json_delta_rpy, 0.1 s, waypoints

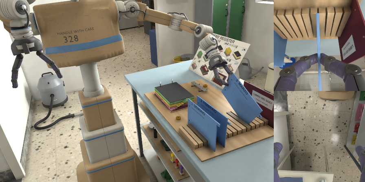R 470 -217 394, 0 0 -100, 0 100 0, 126, tips 0 -74 146, 0 74 147. L 479 592 173, 73 -1 -68, 1 100 0, 0, tips 0 4 144, 0 -5 145. Base. Camera 1265 -106 679, -85 26 -46, 34 94 -10

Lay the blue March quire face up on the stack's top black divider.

{"right": {"position": {"x": -0.1, "y": 0.0, "z": -0.1}, "rotation": {"roll": 0.1, "pitch": -0.1, "yaw": 0.0}}, "left": {"position": {"x": -4.1, "y": 0.7, "z": 46.8}, "rotation": {"roll": -0.8, "pitch": -3.4, "yaw": -0.3}, "thumb": {"thumb_x": 0.0, "thumb_y": -24.0, "thumb_z": -16.0}, "index": {"index_x": 0.0, "index_y": 36.9, "index_z": -29.6}}, "base": {"forward": 0.4, "left": -0.1, "turn_left": 0.0}}
